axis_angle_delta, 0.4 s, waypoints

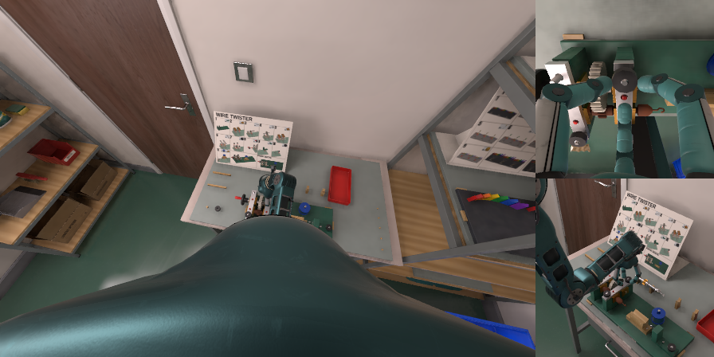R 444 20 126, -1 0 -100, -61 -79 0, 34, tips 0 -25 152, 23 13 152, -21 12 153. Base. Camera 96 4 912, 50 3 -87, 7 -100 0

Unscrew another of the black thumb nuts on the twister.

position: 1.6 -0.2 -0.2; rotation: -0.01 0.00 -1.00 16.9; gripper: 3.7; thumb: 0.0 -0.2 0.0; index: 0.1 0.0 0.0; middle: -0.2 0.1 0.0
base: 0.0 0.0 0.0
